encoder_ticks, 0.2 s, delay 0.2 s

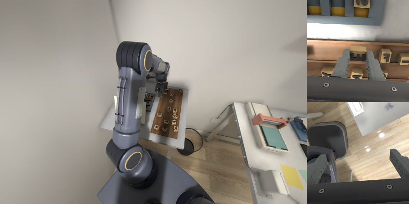R joints 33 -6 16 69 -18 110 -25, 296 -420 1234, 0 0 -100, 0 -100 0, 110. L joints -6 36 -25 89 -6 53 98, 502 325 881, 0 0 -100, 94 33 0, 27. Torso joints 477. Base. Head 36 52. Camera 33 44 1484, 50 36 -79, 59 -81 0
2424,1975,2228,2832,1838,3302,1767,110,1985,2453,1763,3060,1976,2651,3164,27,477,0,0,2048,2458,2639

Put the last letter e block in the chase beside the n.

2424,1975,2229,2832,1837,3302,1767,110,2053,2400,1745,3109,1971,2627,3089,22,477,0,0,2048,2457,2639
